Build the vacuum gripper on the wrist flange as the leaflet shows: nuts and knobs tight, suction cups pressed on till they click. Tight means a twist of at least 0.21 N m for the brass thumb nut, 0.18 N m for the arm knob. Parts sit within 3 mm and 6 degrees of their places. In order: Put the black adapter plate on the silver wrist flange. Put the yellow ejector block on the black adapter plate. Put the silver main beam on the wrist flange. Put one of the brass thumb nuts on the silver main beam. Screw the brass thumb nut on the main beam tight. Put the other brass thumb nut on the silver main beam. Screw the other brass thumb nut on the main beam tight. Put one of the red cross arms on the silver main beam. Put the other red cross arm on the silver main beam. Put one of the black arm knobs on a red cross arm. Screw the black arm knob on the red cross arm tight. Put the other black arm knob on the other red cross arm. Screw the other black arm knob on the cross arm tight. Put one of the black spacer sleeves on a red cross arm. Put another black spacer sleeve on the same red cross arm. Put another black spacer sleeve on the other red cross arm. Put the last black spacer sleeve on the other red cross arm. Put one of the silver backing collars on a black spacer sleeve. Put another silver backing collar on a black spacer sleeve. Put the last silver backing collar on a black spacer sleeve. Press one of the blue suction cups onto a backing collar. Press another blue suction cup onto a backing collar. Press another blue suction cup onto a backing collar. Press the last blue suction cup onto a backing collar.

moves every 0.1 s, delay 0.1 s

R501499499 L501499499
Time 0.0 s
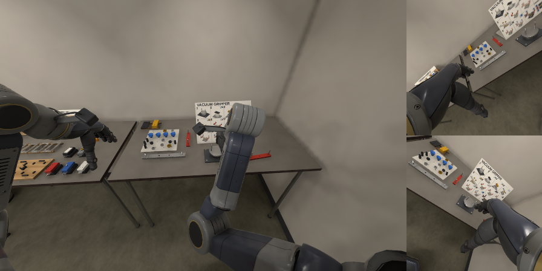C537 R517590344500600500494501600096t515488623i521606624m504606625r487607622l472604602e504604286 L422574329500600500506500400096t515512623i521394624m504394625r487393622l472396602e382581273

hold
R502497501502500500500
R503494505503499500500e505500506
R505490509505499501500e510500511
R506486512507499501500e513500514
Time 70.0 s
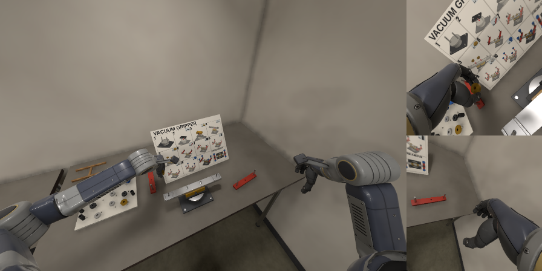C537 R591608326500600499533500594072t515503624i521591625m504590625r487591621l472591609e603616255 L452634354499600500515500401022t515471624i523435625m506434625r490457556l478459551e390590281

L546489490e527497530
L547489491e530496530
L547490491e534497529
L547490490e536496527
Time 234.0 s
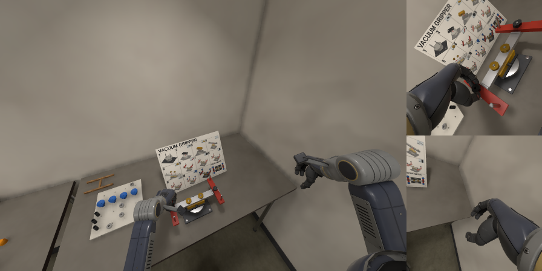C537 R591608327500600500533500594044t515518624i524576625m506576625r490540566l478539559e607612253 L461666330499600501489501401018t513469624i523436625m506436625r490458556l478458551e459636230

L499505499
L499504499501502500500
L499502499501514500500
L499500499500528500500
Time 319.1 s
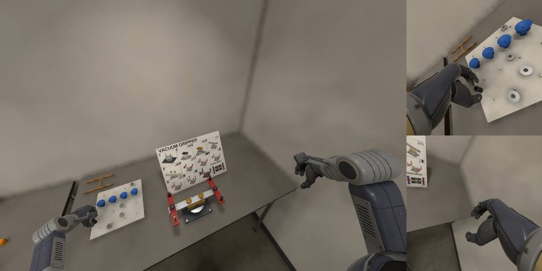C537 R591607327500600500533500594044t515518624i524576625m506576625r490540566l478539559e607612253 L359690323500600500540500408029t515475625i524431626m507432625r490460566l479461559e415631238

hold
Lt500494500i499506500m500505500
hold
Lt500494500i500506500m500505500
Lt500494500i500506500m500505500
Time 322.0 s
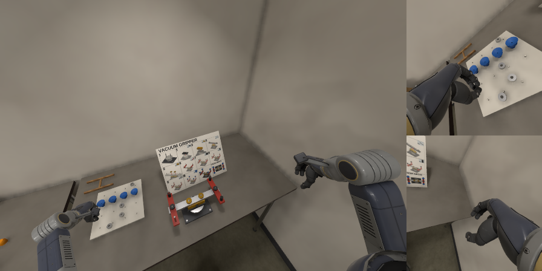C537 R591607327500600500533500594044t515518624i524576625m506576625r490540566l478539559e607612253 L370677322499600500540500408007t514464624i524442625m506441625r490457556l478458551e429635239

L548482496
L549483497
L550483497
L549483497
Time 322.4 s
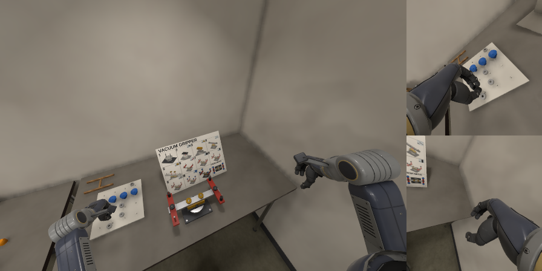C537 R591607327500600500533500594044t515518624i524576625m506576625r490540566l478539559e607612253 L391669321499600500540500408007t514464624i524442625m506441625r490457556l478458551e444637236

L549484497
L550484496
L550483496t503490497i498506498e527494489
L550483496
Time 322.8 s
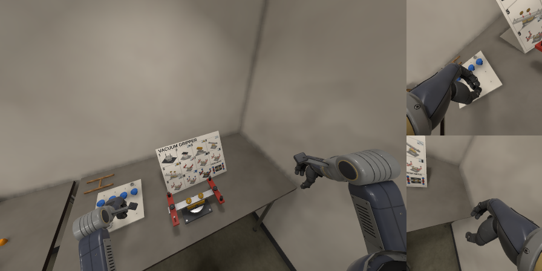C537 R591607327500600500533500594044t515518624i524576625m506576625r490540566l478539559e607612253 L413662319499600500540500408007t514464624i524442625m506441625r490457556l478458551e458636231

L548483496
L548484495
L548484495e508495489
L549484495e504497492
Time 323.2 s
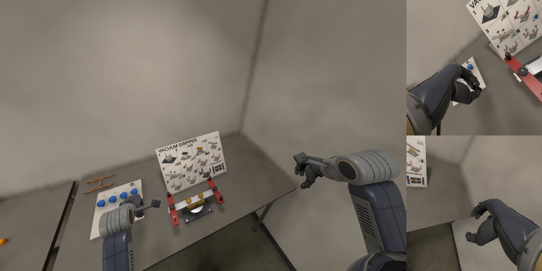C537 R591608327500600500533500594044t515518624i524576625m506576625r490540566l478539559e607612253 L434654318499600500540500408007t515464624i523442625m506441625r490457556l478458551e466633225

L549484495e500499495
L548487495e499499497
L544493494e502498498
L535502495
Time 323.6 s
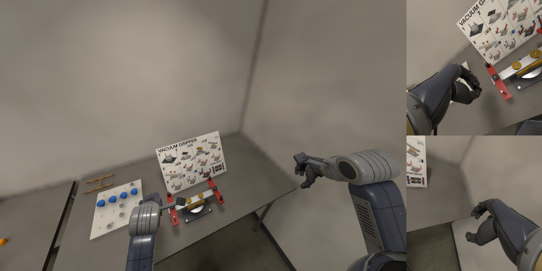C537 R591608327500600500533500594044t515518624i524576625m506576625r490540566l478539559e607612253 L456647316499600500540500408007t515464624i523442625m506441625r490457556l478458551e468632222

L524509497
L511513499
L501513499
hold
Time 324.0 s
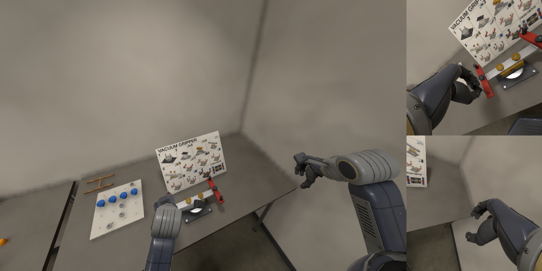C537 R591608327500600500533500594044t515518624i524576625m506576625r490540566l478539559e606612253 L468650315499600500540500408007t515464624i523442625m506442625r490457556l478458551e469631220

L499502499
hold
Lt501490497i499507497
hold
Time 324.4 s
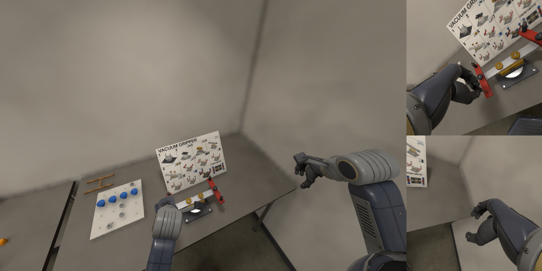C537 R591607327500600500533500594044t515518624i524576625m506576625r490540566l478539559e607612253 L468652315500600500540500408007t515464624i523442625m506442625r490457556l478458551e469631218

hold
L497499498
hold
hold
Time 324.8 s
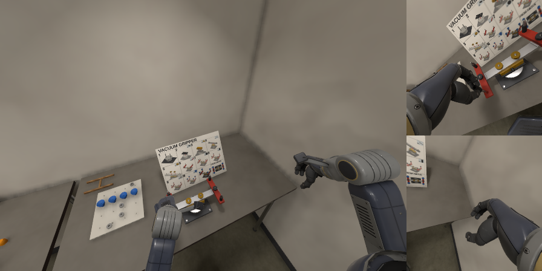C537 R591608327500600500533500594044t515518624i524576625m506576625r490540566l478539559e607612253 L467652315500600500540500408007t514464624i524443625m506442625r490457556l478458551e469631218

L500501499502500501500
L501502499504500502500
L501503498
L500503499
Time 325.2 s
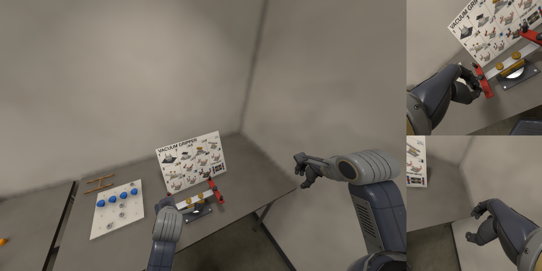C537 R591608327500600500533500594044t515518624i524576625m506576625r490540566l478539559e607612253 L468653315498600503540503408007t514464624i524443625m506442625r490457556l478458551e469630216

hold
hold
L499500499
hold
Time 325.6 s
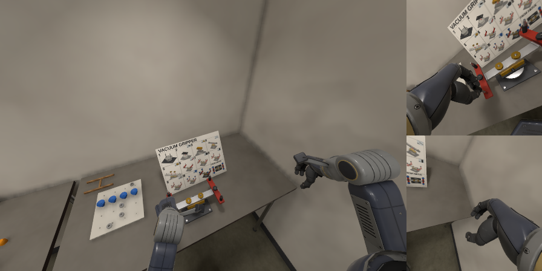C537 R591608327500600500533500594044t515518624i524576625m506576625r490540566l478539559e607612253 L468654315498600503540504408007t514464624i524443625m506442625r490457556l478458551e469630216

hold
hold
L499500499501500499500
L499501499
L499502499
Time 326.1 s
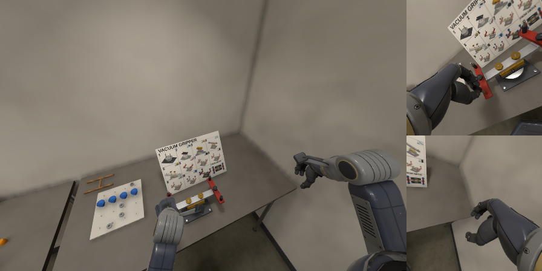C537 R591607327500600500533500594044t515518624i524576625m506576625r490540566l478539559e607612253 L468654315499600504540504408007t514464624i524443625m506442625r490457556l478458551e469630215

L499504499
L499505498
hold
hold
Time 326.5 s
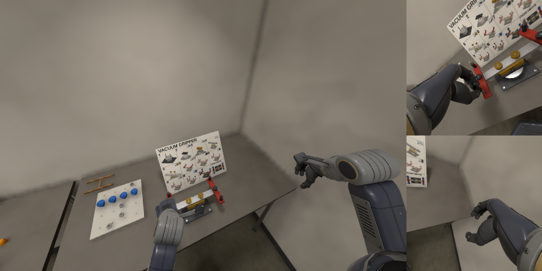C537 R591608327500600500533500594044t515518624i524576625m506576625r490540566l478539559e607612253 L468656315499600504540504408007t514464624i524443625m506442625r490457556l478458551e469629214

hold
L499505499
L499510499
L499514499
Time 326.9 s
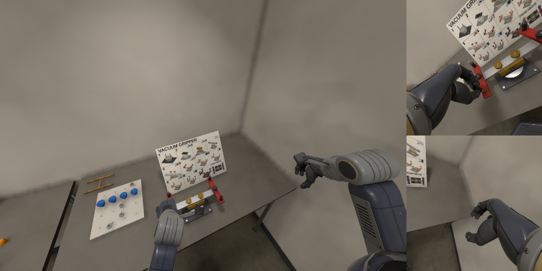C537 R591608327500600500533500594044t515518624i524576625m506576625r490540566l478539559e607612253 L468657315499600504540504408007t514464624i524443625m506442625r490457556l478458551e469629214

L499515500
L499514500
L499512499
L499510499
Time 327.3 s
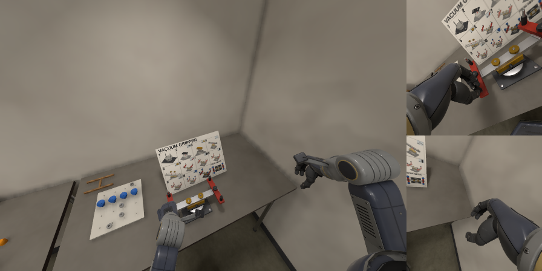C537 R591607327500600500533500594044t515518624i524576625m506576625r490540566l478539559e607612253 L468664315499600504540504408007t514464624i524443625m506442625r490457556l478458551e469629212

L500507499
L499503499
hold
hold
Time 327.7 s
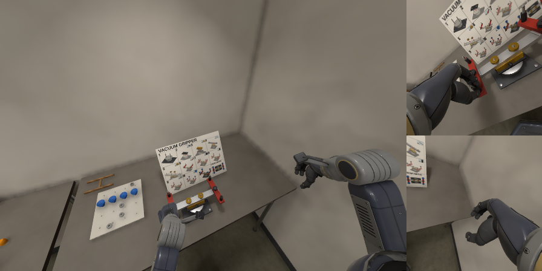C537 R591608327500600500533500594044t515518624i524576625m506576625r490540566l478539559e607612253 L468666315499600504540504408007t514464624i524443625m506442624r490457556l478458551e469628212

Lt502492498i499504499m500503499
Lt501497500i500501500m500501500
Lt500501500i500499500m500499500
Lt500502500i500498500m500498500
Lt500503500i500497500m500497500
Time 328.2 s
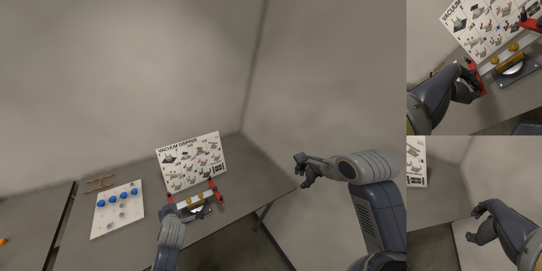C537 R591608327500600500533500594044t515518624i524576625m506576625r490540566l478539559e607612253 L468666315499600504540504408009t514466625i524442625m506440625r490457556l478458551e469628212

Lt500504500i500496500m500496500
Lt501507500i500493500m500493500r500502504l500501504
Li500494500l500501503
Li500496500r500502507l501502506
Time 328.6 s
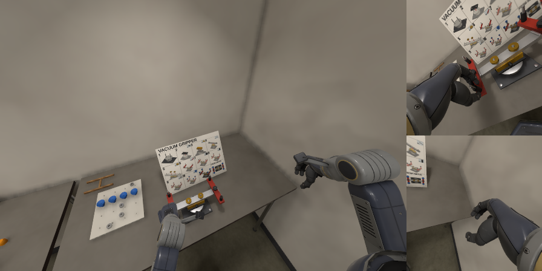C537 R591608327500600500533500594044t515518624i524576625m506576625r490540566l478539559e607612253 L468666315499600504540504408022t514472625i524436625m506434625r490458558l478459553e469628211

Li500498500r500500504l500500503
L500499499r500500504l500500503
L500492499l500500502
L499482499r500500502
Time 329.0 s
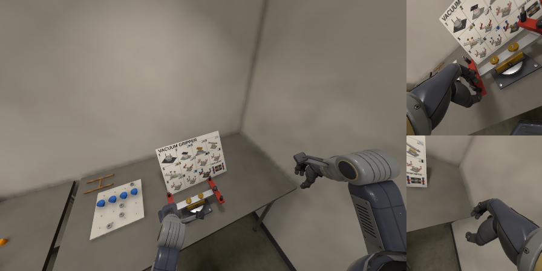C537 R591607327500600500533500594044t515518624i524576625m506576625r490540566l478539559e607612253 L468666315499600504540504408026t515474625i524433625m506432625r490459564l478460558e469628211

L497471498
L493464494500501500500r500501501l501500501
L479472484499502500500r500501501
L464486476499502500500l500501501e498492480
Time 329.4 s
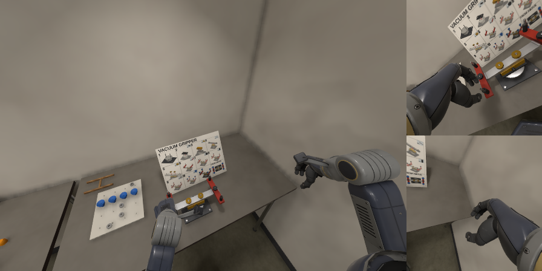C537 R591608327500600500533500594044t515518624i524576625m506576625r490540566l478539559e607612253 L466653313498600504539504408026t515474625i524433625m506432625r490460565l479460559e468629214

L456498483500503500500e496494485
L455504497500503500500
L458506517499503500500
L463506533499503500500
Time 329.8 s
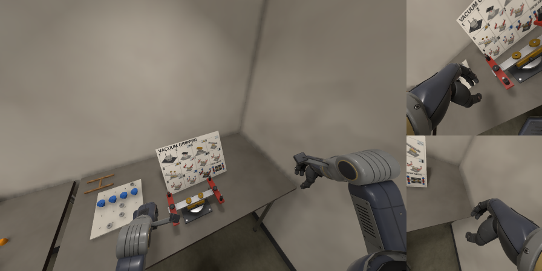C537 R591607327500600500533500594044t515518624i524576625m506576625r490540566l478539559e607612254 L448652310499600503535503406026t515474625i524433625m506432625r490460566l478461560e467628210

L468505543
L473504546500502500500
L476503545500503500500
L478502541500503500500
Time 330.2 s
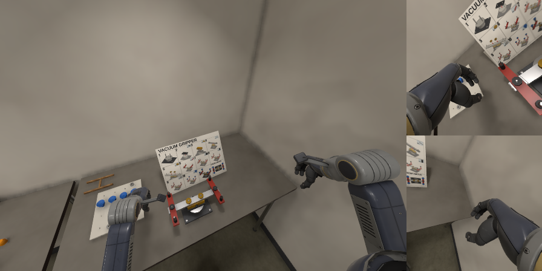C537 R591608327500600500533500594044t515518624i524576625m506576625r490540566l478539559e607612252 L435655328499600502531502405026t515474625i524433625m506432625r490460566l478461560e451637229

L481501535
L483501528501501500500
L488501521501501500500
L493500514
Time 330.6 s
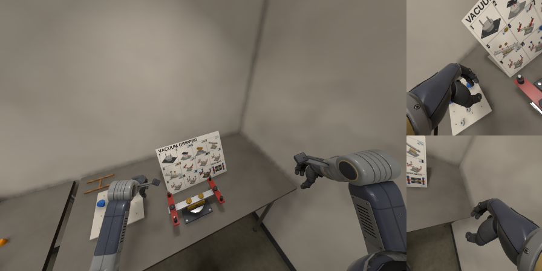C537 R591607326500600500533500594044t515518624i524576625m506576625r490540566l478539559e607612252 L427656343499600501528502404026t515474625i524433625m506432625r490460566l478461560e435636245

L496499506
hold
hold
L500500499500501500500
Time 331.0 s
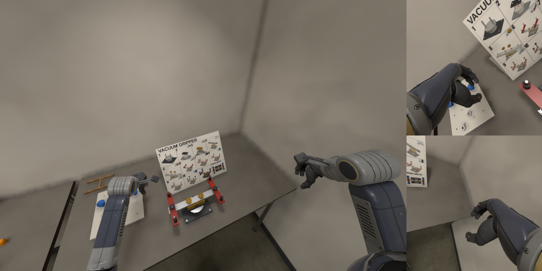C537 R591608326500600500533500594044t515518624i524576625m506576625r490540566l478539559e607612252 L426656346499600502528502404026t515474625i524433625m506432625r490460566l478461560e432636248

hold
hold
L499499499
hold
R499501498 L499501499
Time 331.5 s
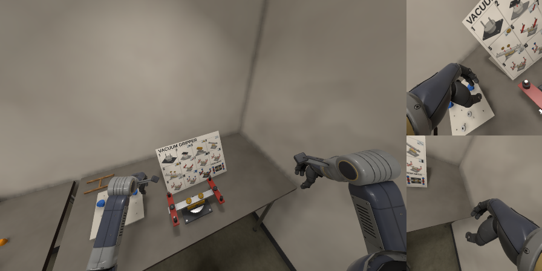C537 R591608327500600500533500594044t515518624i524576625m506576625r490540566l478539559e607612252 L426656346499600502527502404026t515474625i524433625m506432625r490460566l478461560e432636248

R499506498e500506501 L500506499e498506500
R500513499e501514502 L500514498e498514500
R500520499e500520501 L499520499e499520500
R499524499e498524499 L500525499e501521499
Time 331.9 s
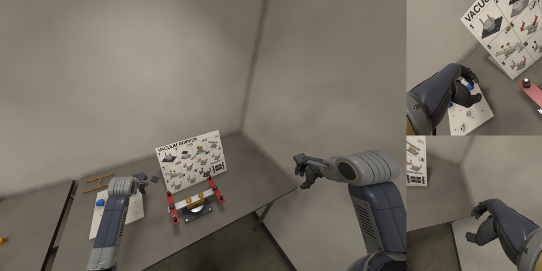C537 R591608327500600500533500594044t515518624i524576625m506576625r490540566l478539559e607612253 L426656346499600502527502404026t515474625i524433625m506432625r490460566l478461560e432636248

R499525499e497524498 L500526499e501521498
R499522499e499522499 L500522499e501520500
R499519498e500519501 L499519499e500520501
R500518498e501519502 L499518499e499520501
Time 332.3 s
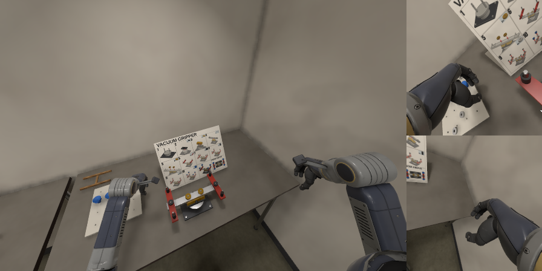C537 R591609327500600500533500594044t515518624i524576625m506576625r490540566l478539559e606613251 L426658346499600502527502404026t515474625i524433625m506432625r490460566l478461560e433636248

R500519499e501520502 L500519499e499520500
R499520499e501520501 L500519499e499520500
R499519499e501519501 L499520499e499520500
R499519499e501519501 L499520499e500520500
